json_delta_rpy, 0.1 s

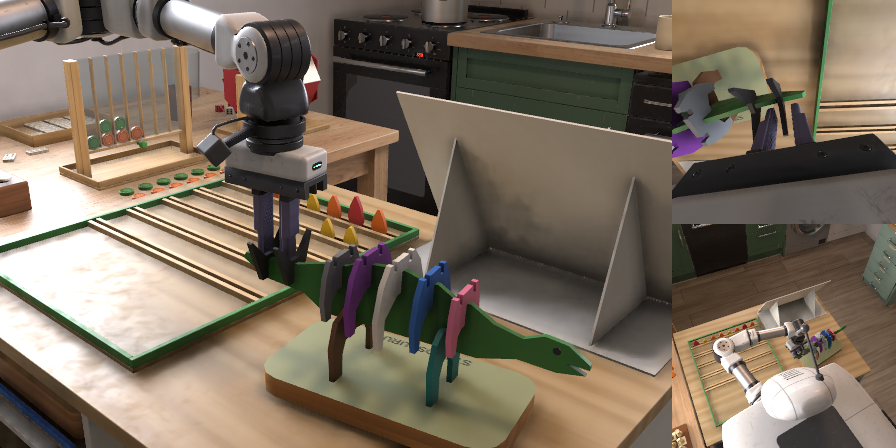R 555 -290 134, -1 0 -100, -10 100 0, 21. Base. Camera -56 -838 487, 74 56 -37, 60 -80 0

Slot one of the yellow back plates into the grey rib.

{"arm": {"position": {"x": 0.0, "y": 0.0, "z": 4.9}}}
